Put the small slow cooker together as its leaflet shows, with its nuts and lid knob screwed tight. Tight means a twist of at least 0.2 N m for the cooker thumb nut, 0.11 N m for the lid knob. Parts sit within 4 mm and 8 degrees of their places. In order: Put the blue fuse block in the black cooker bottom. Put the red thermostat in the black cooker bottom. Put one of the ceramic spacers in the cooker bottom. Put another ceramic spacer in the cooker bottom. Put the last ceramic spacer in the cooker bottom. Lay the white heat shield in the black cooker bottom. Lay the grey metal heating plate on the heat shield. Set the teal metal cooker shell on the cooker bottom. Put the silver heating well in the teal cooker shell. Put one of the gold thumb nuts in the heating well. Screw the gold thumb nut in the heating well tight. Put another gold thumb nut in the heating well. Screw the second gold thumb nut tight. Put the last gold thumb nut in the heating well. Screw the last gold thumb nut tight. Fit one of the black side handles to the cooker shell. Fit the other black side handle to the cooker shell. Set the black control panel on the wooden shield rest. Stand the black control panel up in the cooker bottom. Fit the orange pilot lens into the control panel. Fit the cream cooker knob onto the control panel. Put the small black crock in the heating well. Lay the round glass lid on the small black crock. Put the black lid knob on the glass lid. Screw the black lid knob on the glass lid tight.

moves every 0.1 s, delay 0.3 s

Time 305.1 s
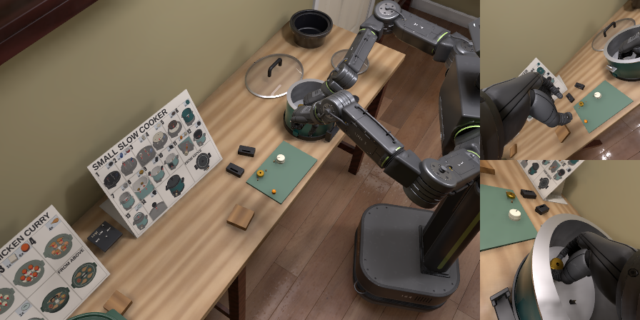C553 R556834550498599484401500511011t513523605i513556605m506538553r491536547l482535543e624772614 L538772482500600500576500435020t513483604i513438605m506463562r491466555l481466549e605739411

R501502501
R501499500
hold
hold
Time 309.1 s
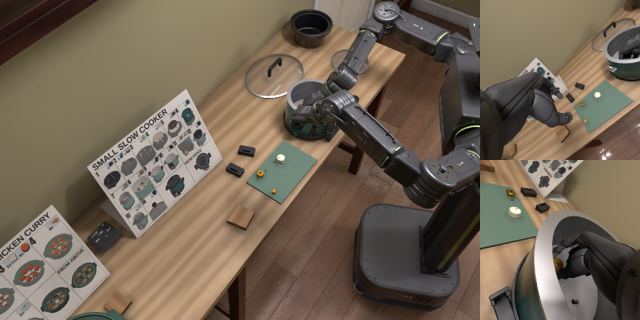C553 R556835550498599485401500511004t500528605i526550605m505538559r491535552l482534547e624773614 L538772482500600500576500435020t513483604i513438605m506463562r491466555l481466549e605739411

Rt512510497
Rt513511497i494491496
Rt513512496i494490496
Rt512513496i494489496
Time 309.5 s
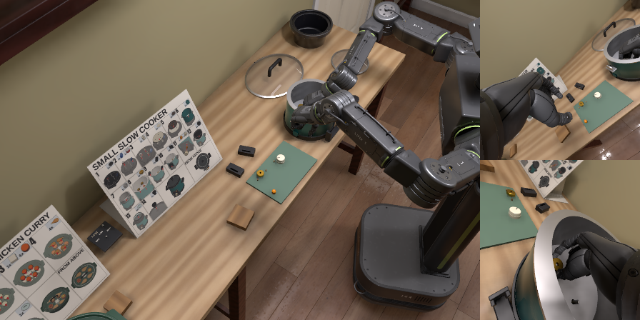C553 R556835550498599485401500511007t503525605i522552605m505538559r491535552l482534547e624773614 L538772482500600500576500435020t513483604i513438605m506463562r491466555l481466549e605739411

Rt511514495
hold
Rt504500499i498502500
Rt503497500i498505500
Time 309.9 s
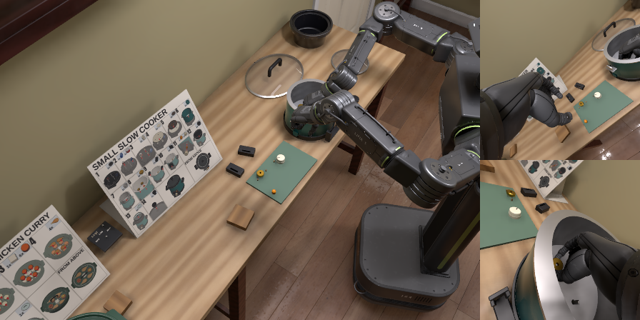C553 R556835550498599484401499511012t511522605i515555605m505538559r491535552l482534547e624773614 L538772482500600500576500435020t513483604i513438605m506463562r491466555l481466549e605739411

Rt501496500i498505500
Rt496498500i504503500
Rt488501500i510500500
Rt484505500i514495500
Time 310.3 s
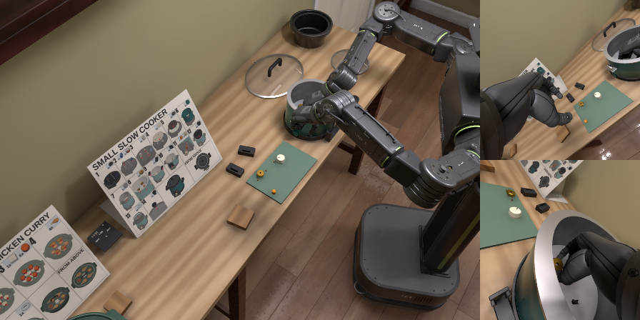C553 R556835550498599484401500511016t515519605i512559605m506538559r491535552l482534547e624773614 L538772482500600500576500435020t513483604i513438605m506463562r491466555l481466549e605739411

Rt486507500i512493500
Rt496509500i505492500
Rt505512499i497489498
Rt511514498i493487496
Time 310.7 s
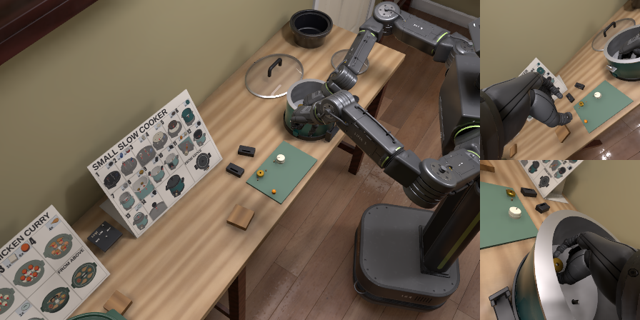C553 R556835550498599485401500511012t499522605i526556605m505538559r491535552l482534547e624773614 L538772482500600500576500435020t513483604i513438605m506463562r491466555l481466549e605739411

Rt512509499
Ri494491497
Rt511508499
Rt512509498i493491496
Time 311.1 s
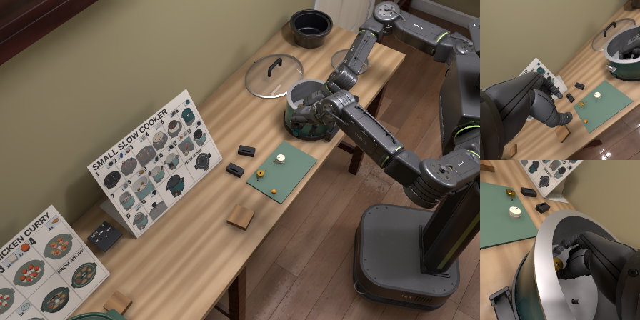C553 R556835550498599485401500511004t501528605i526550605m505538559r491535552l482534547e624773614 L538772482500600500576500435020t513483604i513438605m506463562r491466555l481466549e605739411

Rt512510497i493491496
Rt513511496i493490495
Rt512513496i494489496
Rt511514496i495489496
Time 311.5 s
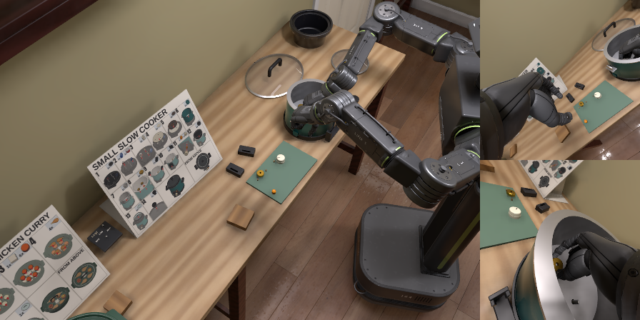C553 R556835550498599485401500511008t504524605i521553605m505538559r491535552l482534547e624773614 L538772482500600500576500435020t513483604i513438605m506463562r491466555l481466549e605739411

Rt510515496
Rt505501499i497501500
Rt503498499i499504500
Rt501496499i499505500
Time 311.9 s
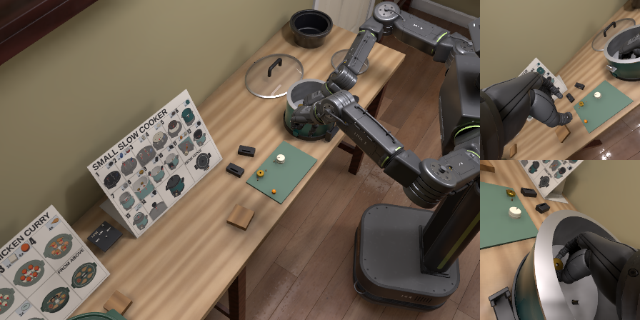C553 R556835550498599484401499511012t512522605i513555605m506538559r491535552l482534547e624773614 L538772482500600500576500435020t513483604i513438605m506463562r491466555l481466549e605739411

Rt498497500i502504500
R501500500t491499500i508501500
Rt486504500i514497500
Rt485507500i514493500
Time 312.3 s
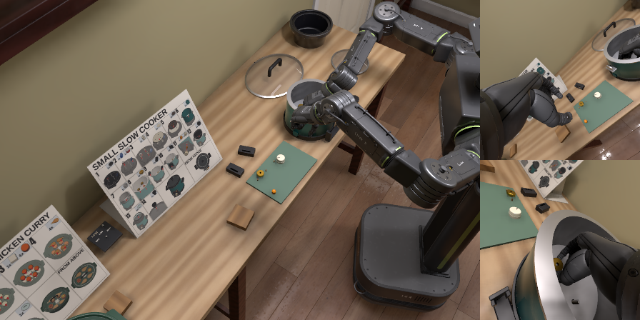C553 R556835550498599485401500511018t514519604i512560605m506538559r491535552l482534547e624773614 L538772482500600500576500435020t513483604i513438605m506463562r491466555l481466549e605739411

Rt492508500i508492500
Rt501510500i499490499
Rt508513499i493487497
Rt510513498i492487496
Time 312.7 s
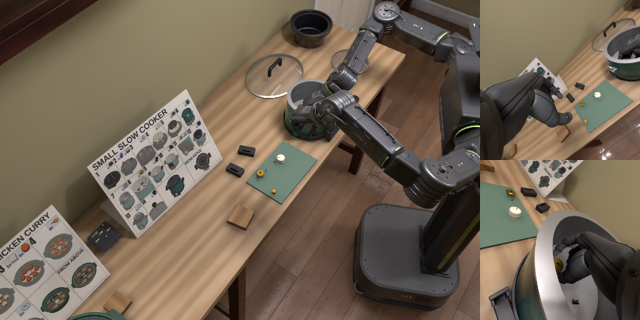C553 R556835550498599485401500511010t498524605i528555605m505538559r491535552l482534547e624773614 L538772482500600500576500435020t513483604i513438605m506463562r491466555l481466549e605739411

Rt511509499i494491497
Rt512509499
Rt512509498i494491496
Rt513510497
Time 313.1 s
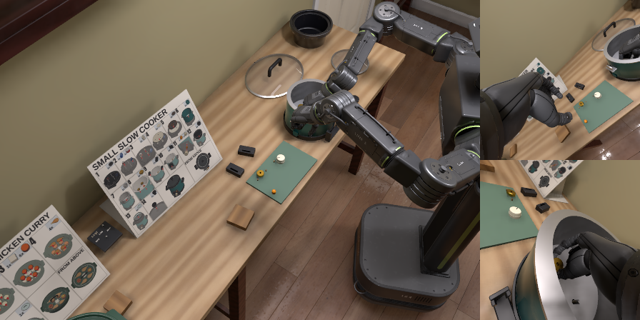C553 R556835550498599485401500511004t501527605i525551605m505538559r491535552l482534547e624773614 L538772482500600500576500435020t513483604i513438605m506463562r491466555l481466549e605739411

Ri494490496
Rt513512496i494490495
Ri494489496
Rt511514496
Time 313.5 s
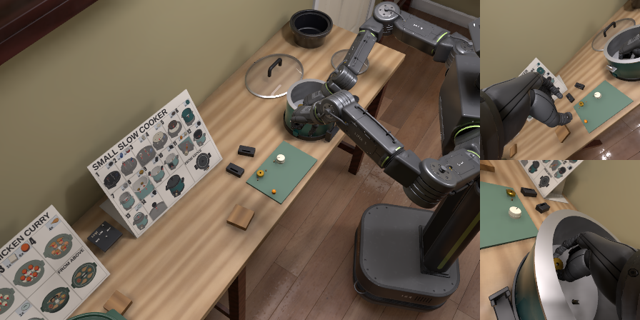C553 R556835550498599485401500511009t505524605i521553605m505538559r491535552l482534547e624773614 L538772482500600500576500435020t513483604i513438605m506463562r491466555l481466549e605739411

hold
Rt504499499i498502500
Rt503496499i498505500
Rt500496500i499505500
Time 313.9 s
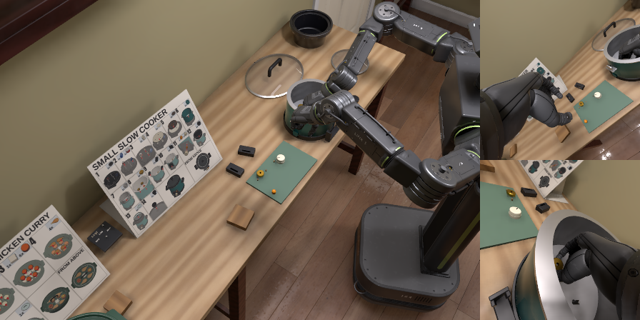C553 R556835550498599484401499511012t513522605i514556605m505538559r491535552l482534547e624773614 L538772482500600500576500435020t513483604i513438605m506463562r491466555l481466549e605739411

Rt494498500i505503500
Rt487502500i511498500
Rt484506500i514494500
Rt489508500i511493500
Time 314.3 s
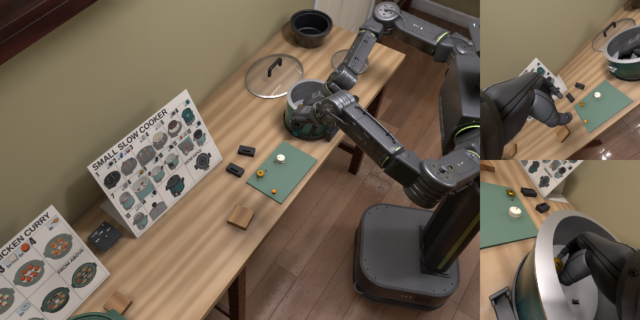C553 R556835550498599485401500511018t513518605i514560605m505538559r491535552l482534547e624773614 L538772482500600500576500435020t513483604i513438605m506463562r491466555l481466549e605739411

Rt497509500i503492499
Rt506512499i496489497
Rt510513498i492487496
Rt512509499i494490497
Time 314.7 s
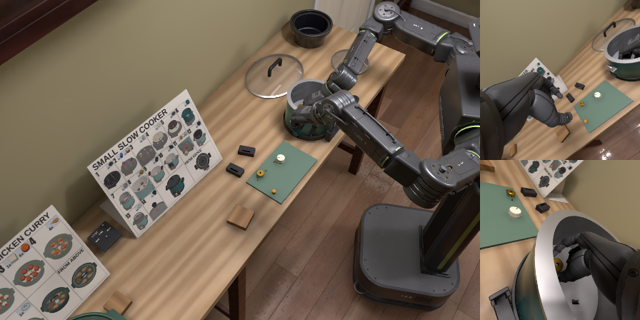C553 R556835550498599485401500511007t499525605i528553605m505538559r491535552l482534547e624773614 L538772482500600500576500435020t513483604i513438605m506463562r491466555l481466549e605739411

Ri494491497
Rt511509499
Rt512510498i494491496
Rt512510497i493491496
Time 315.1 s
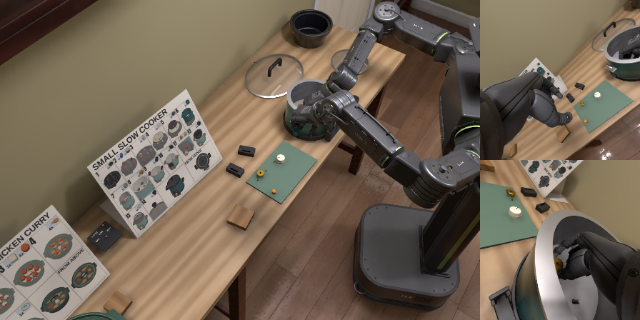C553 R556835550498599485401500511005t502527605i525551605m505538559r491535552l482534547e624773614 L538772482500600500576500435020t513483604i513438605m506463562r491466555l481466549e605739411

Rt513511496i493490496
Rt512513496i494489496
Rt511514496i496488496
hold
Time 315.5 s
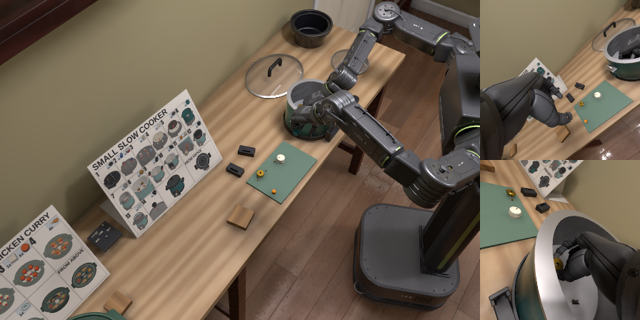C553 R556835550498599484401500511010t506523605i518554605m505538559r491535552l482534547e624773614 L538772482500600500576500435020t513483604i513438605m506463562r491466555l481466549e605739411

Rt504501499i498502500
Rt503497499i499505500
Ri499505500
Rt497497500i503503500
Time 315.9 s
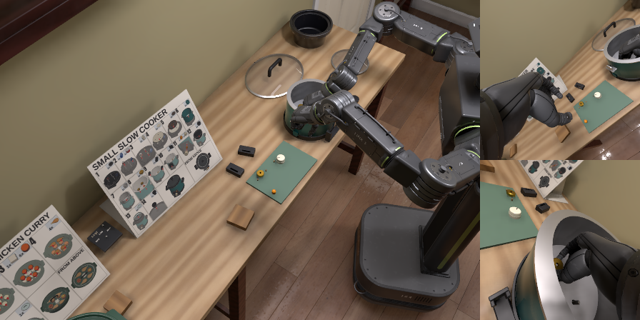C553 R556835550498599484401499511012t513521605i513556605m506538559r491535552l482534547e624773614 L538772482500600500576500435020t513483604i513438605m506463562r491466555l481466549e605739411

Rt490500500i509500500
Rt485504500i514496500
Rt485507500i513493500
Rt493508500i506492500
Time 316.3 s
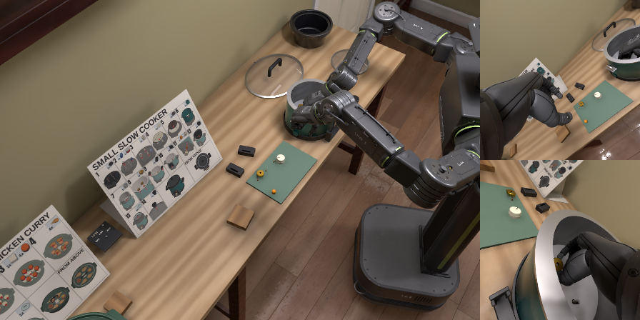C553 R556835550498599485401500511017t509519605i518560605m505538559r491535552l482534547e624773614 L538772482500600500576500435020t513483604i513438605m506463562r491466555l481466549e605739411

Rt502511499i498490498
Rt510514499i493487497
Rt512509499
Ri494491497
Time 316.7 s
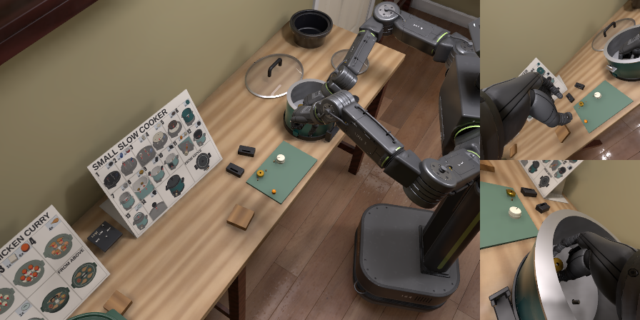C553 R556835550498599485401500511005t499527605i527551605m505538559r491535552l482534547e624773614 L538772482500600500576500435020t513483604i513438605m506463562r491466555l481466549e605739411

Rt511509498
Rt512509498i494491496
Rt512510497i494491495
Rt512511497i493490496
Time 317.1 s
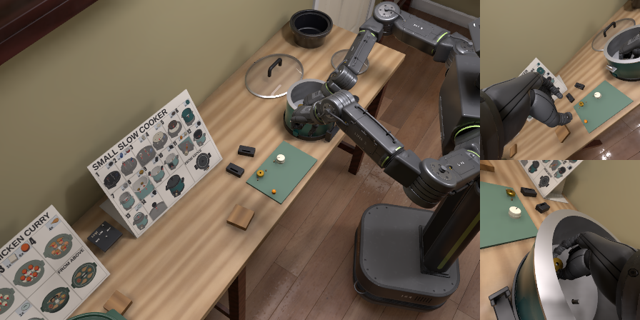C553 R556835550498599484401500511006t502526605i524551605m505538559r491535552l482534547e624773614 L538772482500600500576500435020t513483604i513438605m506463562r491466555l481466549e605739411

Rt513512496i494490496
Ri495489496
Rt510515496i497488496
Rt505501500i496501500
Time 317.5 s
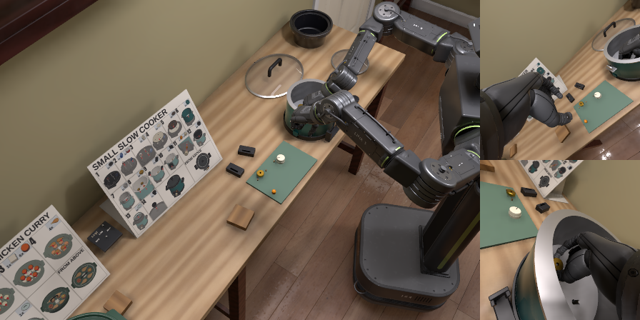C553 R556835550498599484401500511011t507523605i518554605m505538559r491535552l482534547e624773614 L538772482500600500576500435020t513483604i513438605m506463562r491466555l481466549e605739411

Rt504499499i498503500
Rt503496499i499505500
Rt499497500i501504500
Rt492498500i506502500
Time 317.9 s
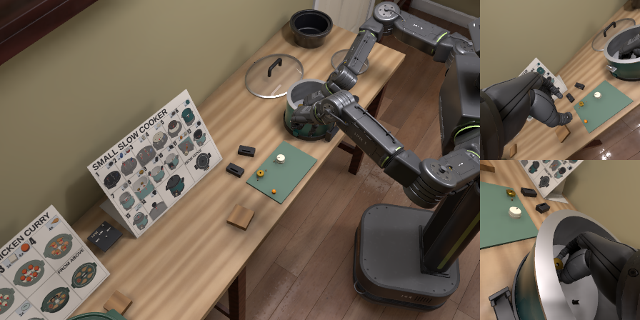C553 R556835550498599484401500511014t514521605i512557605m506538559r491535552l482534547e624773614 L538772482500600500576500435020t513483604i513438605m506463562r491466555l481466549e605739411

Rt486503500i512497500
Rt485507500i515494500
Rt490508500i510492500
Rt499510500i501491499
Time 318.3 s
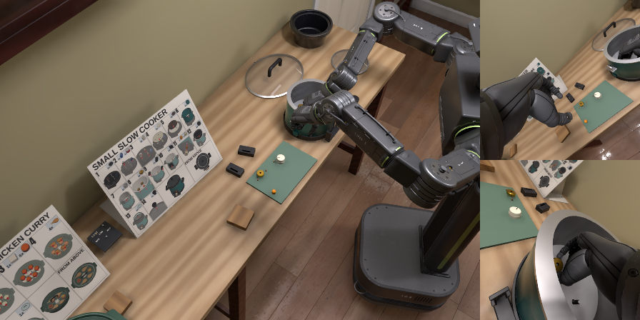C553 R556835550498599485401500511017t508519605i519560605m505538559r491535552l482534547e624773614 L538772482500600500576500435020t513483604i513438605m506463562r491466555l481466549e605739411

Rt507513499i494488497
Rt510513498i492487496
Rt512509499i494491497
hold
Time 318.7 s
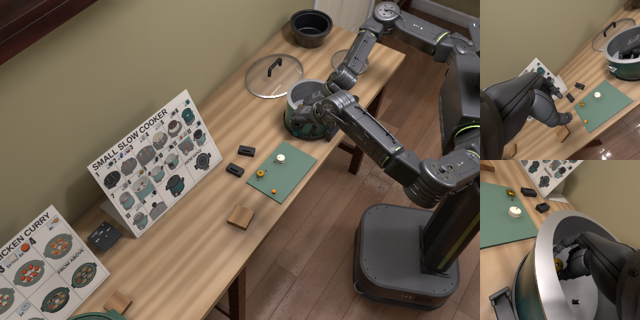C553 R556835550498599485401500511004t499527605i526551605m505538559r491535552l482534547e624773614 L538772482500600500576500435020t513483604i513438605m506463562r491466555l481466549e605739411

Rt512509498i494491496
Rt512510497i494491496
Rt513511497i494490496
Rt513512496i494490496
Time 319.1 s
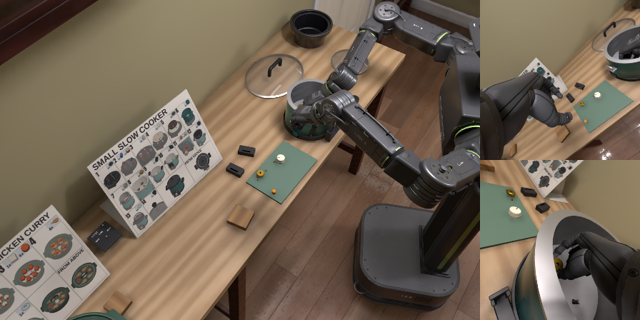C553 R556835550498599485401500511006t502526605i524552605m505538559r491535552l482534547e624773614 L538772482500600500576500435020t513483604i513438605m506463562r491466555l481466549e605739411

Rt512513496i494489496
Rt511514496
hold
Rt504500499i498502500
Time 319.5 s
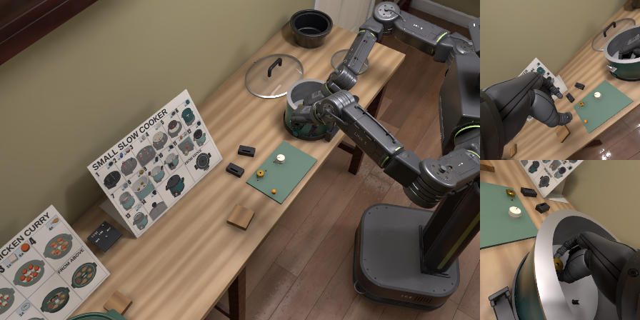C553 R556835550498599484401500511011t509522605i517555605m505538559r491535552l482534547e624773614 L538772482500600500576500435020t513483604i513438605m506463562r491466555l481466549e605739411

Rt503497499i499505500
Rt501496499i499505500
Rt496498500i504503500
Rt488501500i510499500
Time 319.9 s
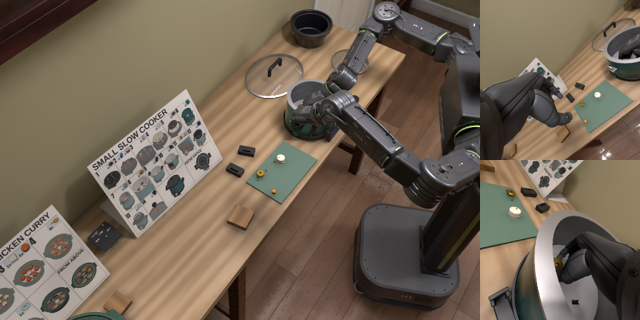C553 R556835550498599484401500511015t515520604i513558605m506538559r491535552l482534547e624773614 L538772482500600500576500435020t513483604i513438605m506463562r491466555l481466549e605739411

Rt484505500i514495500
Rt486507500i512493500
Rt496509500i505492499
Rt505512499i497489498
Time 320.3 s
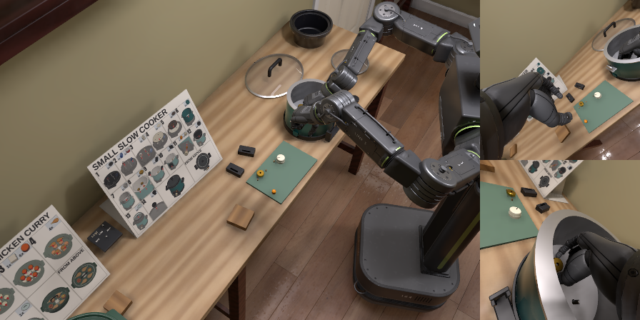C553 R556835550498599485401500511014t501521605i525557605m505538559r491535552l482534547e624773614 L538772482500600500576500435020t513483604i513438605m506463562r491466555l481466549e605739411

Rt511514498i493487496
Rt512509499i493490497
hold
Rt511509499i494491497
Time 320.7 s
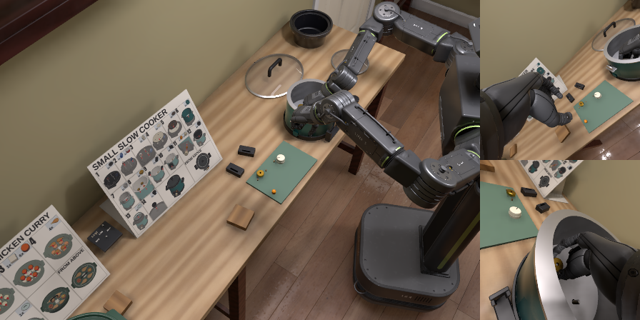C553 R556835550498599485401500511004t500528605i526550605m505538559r491535552l482534547e624773614 L538772482500600500576500435020t513483604i513438605m506463562r491466555l481466549e605739411

Rt512509498i494491496
Rt512510497i493491496
Rt513511497i493490496
Rt512513496i494489496
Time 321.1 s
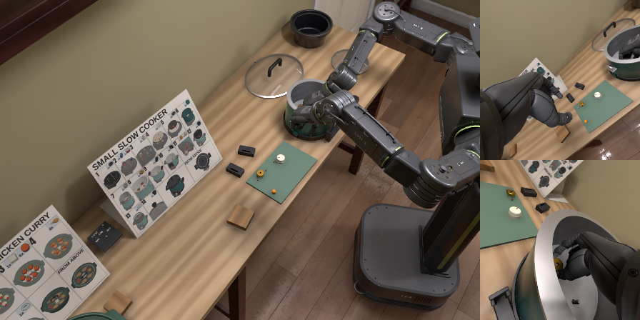C553 R556835550498599485401500511007t502526605i523552605m505538559r491535552l482534547e624773614 L538772482500600500576500435020t513483604i513438605m506463562r491466555l481466549e605739411

Rt511514496i495488496
Rt510515495
Rt505501499i498501500
Rt503498499i500504500
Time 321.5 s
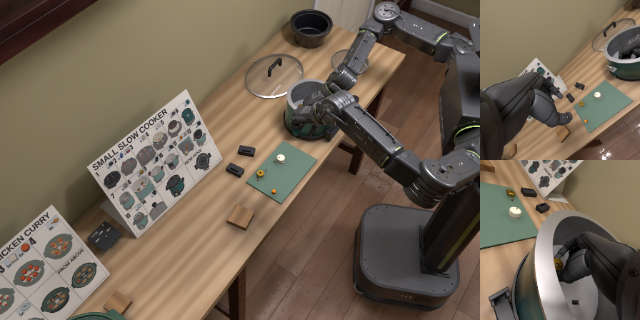C553 R556835550498599484401499511012t510522605i515555605m505538559r491535552l482534547e624773614 L538772482500600500576500435020t513483604i513438605m506463562r491466555l481466549e605739411

Rt501496500i499505500
Rt498497500i502504500
Rt491499500i508501500
Rt485504500i513497500
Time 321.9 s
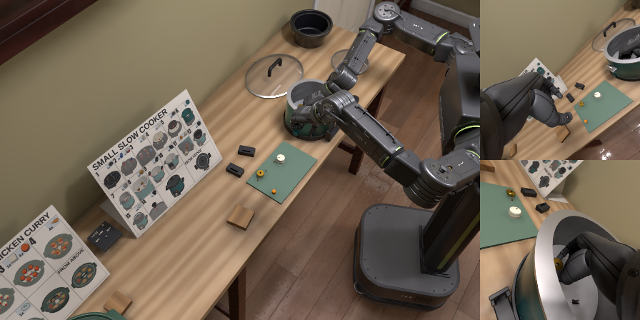C553 R556835550498599484401500511016t515520605i512559605m506538559r491535552l482534547e624773614 L538772482500600500576500435020t513483604i513438605m506463562r491466555l481466549e605739411

Rt485507500i514493500
Rt492508500i508492500
Rt501511499i500490498
Rt508513499i493487497
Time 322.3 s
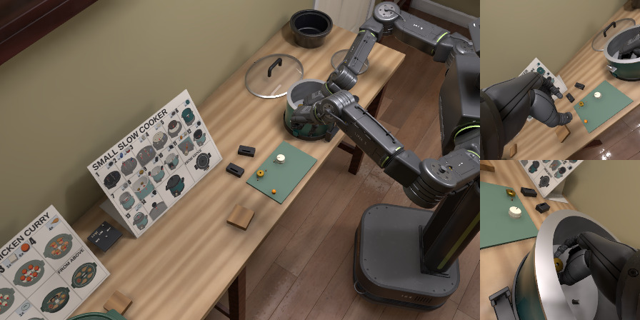C553 R556835550498599485401500511014t501521605i525558605m505538559r491535552l482534547e624773614 L538772482500600500576500435020t513483604i513438605m506463562r491466555l481466549e605739411

Rt510513498i492487496
Rt512509499i494491497
hold
Rt512509498i494491496
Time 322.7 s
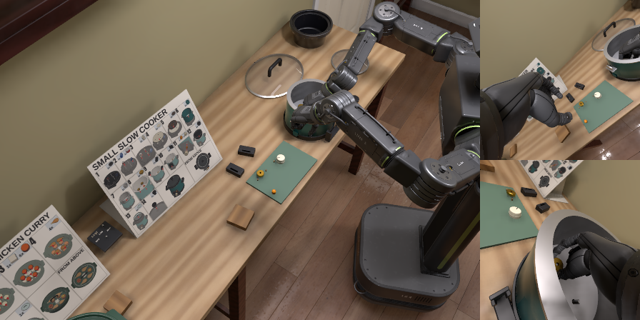C553 R556835550498599485401500511004t500527605i525551605m505538559r491535552l482534547e624773614 L538772482500600500576500435020t513483604i513438605m506463562r491466555l481466549e605739411

Rt512510497i493491496
Rt513511497i493490496
Rt513512496i494490496
Ri495489496
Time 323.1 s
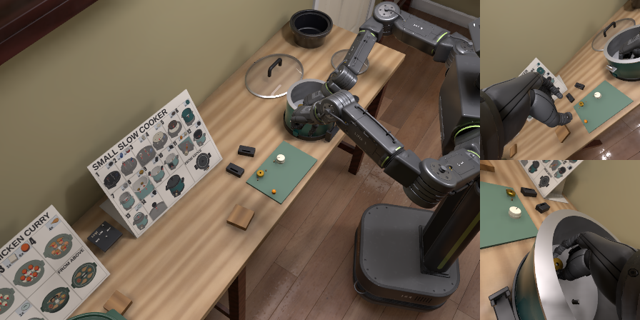C553 R556835550498599484401500511008t503525605i522553605m505538559r491535552l482534547e624773614 L538772482500600500576500435020t513483604i513438605m506463562r491466555l481466549e605739411

Rt511515496i496488496
hold
Rt504499499i498502500
Rt502496499i498505500
